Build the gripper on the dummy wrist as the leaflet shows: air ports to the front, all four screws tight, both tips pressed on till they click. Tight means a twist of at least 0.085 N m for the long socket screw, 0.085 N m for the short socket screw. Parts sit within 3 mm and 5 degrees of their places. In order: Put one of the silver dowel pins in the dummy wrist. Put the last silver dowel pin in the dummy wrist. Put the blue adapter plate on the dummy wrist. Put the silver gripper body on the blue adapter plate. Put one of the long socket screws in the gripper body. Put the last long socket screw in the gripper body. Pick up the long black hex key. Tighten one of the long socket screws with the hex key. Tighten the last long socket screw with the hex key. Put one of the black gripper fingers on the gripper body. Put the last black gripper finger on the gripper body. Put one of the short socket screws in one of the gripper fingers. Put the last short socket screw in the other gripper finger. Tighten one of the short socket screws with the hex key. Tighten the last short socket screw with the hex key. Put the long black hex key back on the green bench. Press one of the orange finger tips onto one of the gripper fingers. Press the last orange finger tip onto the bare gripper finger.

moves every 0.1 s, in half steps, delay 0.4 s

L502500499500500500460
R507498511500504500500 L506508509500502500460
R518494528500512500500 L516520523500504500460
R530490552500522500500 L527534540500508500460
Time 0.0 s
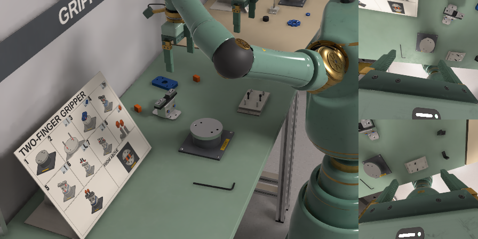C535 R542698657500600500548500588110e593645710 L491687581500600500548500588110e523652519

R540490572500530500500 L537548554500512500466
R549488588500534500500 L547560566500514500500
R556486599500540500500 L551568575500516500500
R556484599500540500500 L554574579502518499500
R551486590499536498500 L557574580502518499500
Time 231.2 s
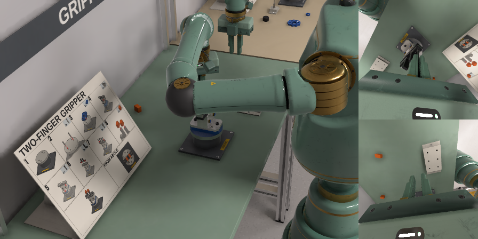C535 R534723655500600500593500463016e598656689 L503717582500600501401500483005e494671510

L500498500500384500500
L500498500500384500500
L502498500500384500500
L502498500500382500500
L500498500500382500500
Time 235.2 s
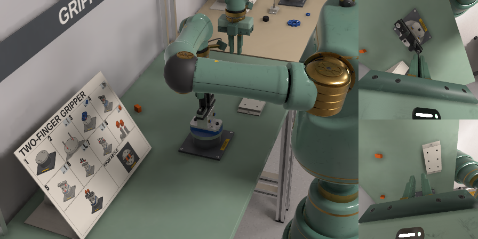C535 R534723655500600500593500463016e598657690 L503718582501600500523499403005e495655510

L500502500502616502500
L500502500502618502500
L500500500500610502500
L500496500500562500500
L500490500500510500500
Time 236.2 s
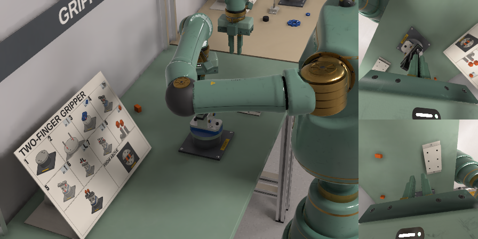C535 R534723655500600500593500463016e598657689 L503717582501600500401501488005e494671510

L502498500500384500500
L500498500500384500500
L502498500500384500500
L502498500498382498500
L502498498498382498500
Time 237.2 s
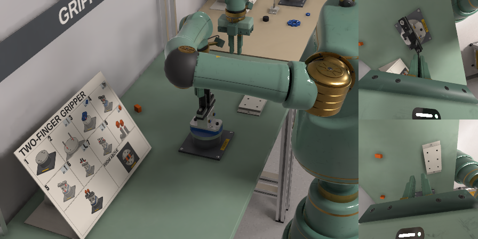C535 R534723655500600500593500463016e598657689 L503717581501600500554500416005e495651510

L502498500498382498500
L502498500500382498500
L500498500500384500500
L500498498500386500500
L502498498500394500500
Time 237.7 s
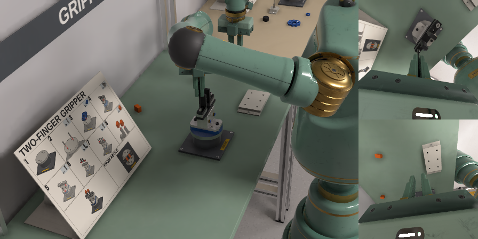C535 R534723655500600500593500463016e598657689 L503717582501600500599499511005e498640512

L502498500500434500500e507486507
L500498500500476500500
L500500498
hold
L502500500500500500500
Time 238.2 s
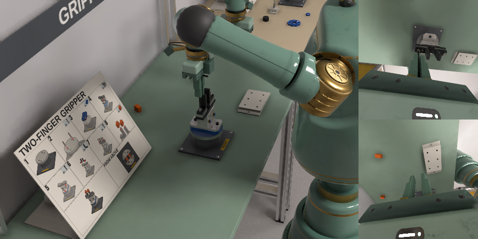C535 R534723655500600500593500463016e598657689 L503716581501600500541499591005e503629516

hold
hold
L502504500
L502508502498500502500
L502508500498502502500
L502504500500510500500
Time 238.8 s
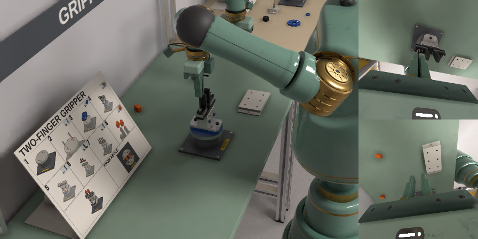C535 R534723655500600500593500463016e598656689 L503717581501600500537499593005e503630516

L502502500502532500500
L502500500500556500500
L502500500500584498500
L502500500500606498500
L502500500502614498500
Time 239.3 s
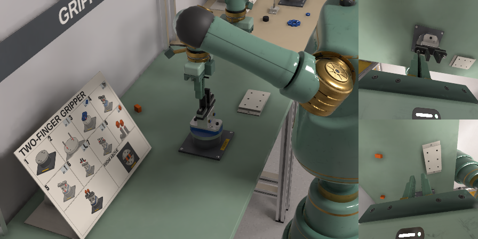C535 R534723655500600500593500463016e598656689 L503718581500600500543500590005e503630517

L502500500502616500500
L502502500500618500500
L502502500500618500500
L500502500500616498500
L500500500500616498500
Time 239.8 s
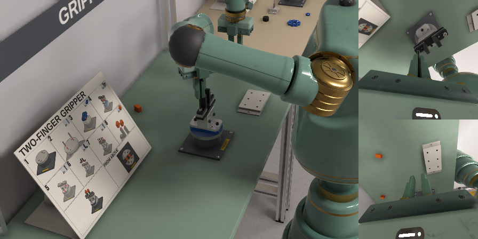C535 R534723655500600500593500463016e598656689 L503718581500600500597500523005e498640513

L502500500502618500500
L502500500502618500500
L502502500500616500500
L502502500500616500500
L502502500500616500500
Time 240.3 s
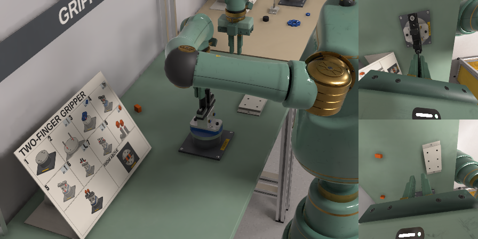C535 R534723655500600500593500463016e598656689 L503718582500600499563499422005e495651511

L502500500500618498500
L500500500500618498500
L502500500500618500500
L502502500502616500500
L502500500502608500500
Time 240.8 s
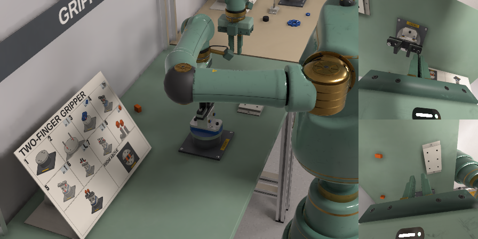C535 R534723655500600500593500463016e598656689 L503718582500600500458500409005e494662510

L500496500500564498500
L500490500500512500500
L502490500500470500500
L502492500500444500500
L500496500500416500500
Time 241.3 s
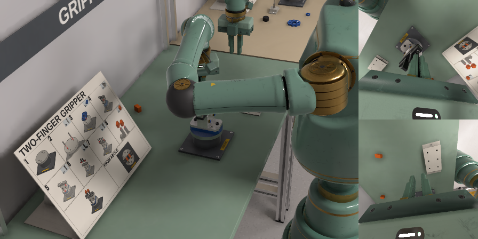C535 R534723655500600500593500463016e598656689 L503718582500600500400500490005e495672510

L500498500500394500500
L502500498500386500500
L502498498500384500500
L500498500500384500500
L500498500500382500500
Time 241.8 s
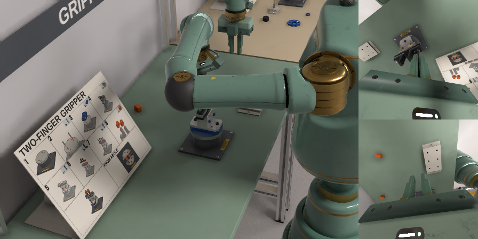C535 R534723655500600500593500463016e598656689 L503717582501600500417500445005e494668510

L502498500500382500500
L502498498500384500500
L502498498500384500500
L500498500500384500500
L500498502500384500500
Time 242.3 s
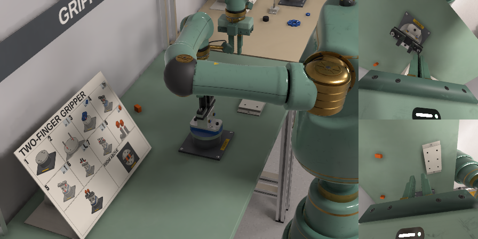C535 R534723655500600500593500463016e598656689 L503717582500600500513500401005e494657510

L502498500500384498500
L502498498500384498500
L502498500500384500500
L502498500500384500500
L502498500500382500500
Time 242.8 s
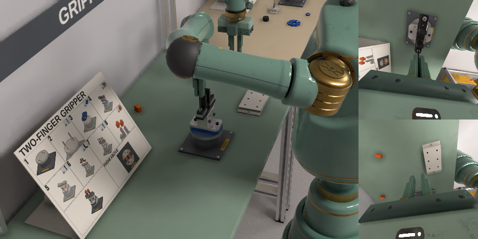C535 R534723655500600500593500463016e598656689 L503717582500600500595500468005e496646511

L502498500500384500500
L500498498500394500500
L500498498500434500500
L502498500500476500500
hold
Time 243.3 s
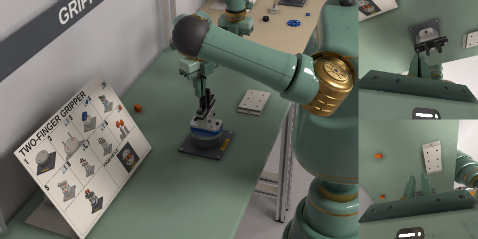C535 R534723655500600500593500463016e598656689 L504717582500600500571500571005e501634514

L500500498500500500500
hold
hold
L500504500
L500510500
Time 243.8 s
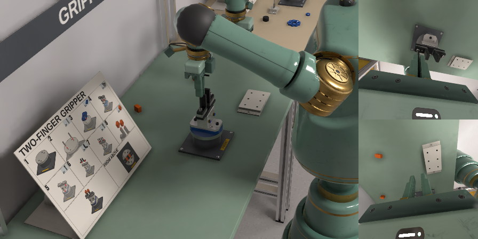C535 R534723655500600500593500463016e598656689 L504717582500600500536500593005e503629517

L500510498500504500500
L500506498500510500500
L500502500500530500500
L500502500500556500500
L500502500500584500500
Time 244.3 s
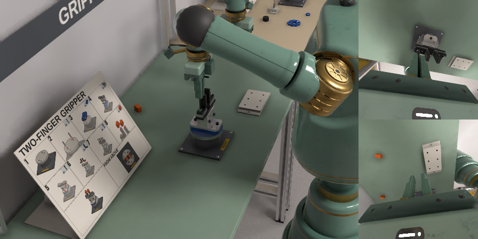C535 R534723655500600500593500463016e598656689 L503718581501600500537500593005e503630517

L500502498500606500500
L500502498500616500500e484538486
L500502498500618500500
L500502500500620500500
L500502500500618500500
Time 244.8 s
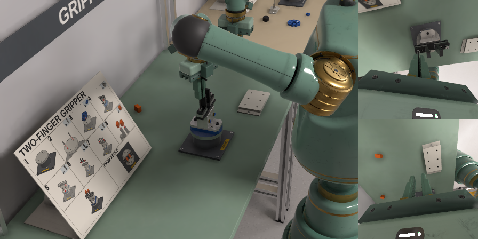C535 R534723655500600500593500463016e598656689 L503718581501600500578500563005e500635515

L500502498502618500500
L500502498502618500500
L500502500500618500500
L500502500500620500500
L500502500500618500500
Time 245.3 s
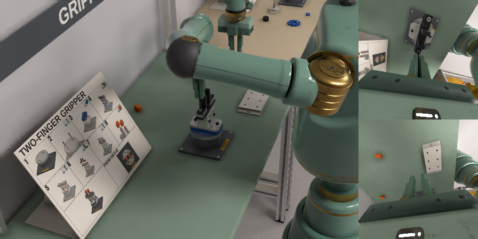C535 R534723655500600500593500463016e598656689 L503718582501600500591499458005e496646512

L500502498500618500500
L500502498502618500500
L500502498502618500500
L500502498500618500500
L500502500500620500500
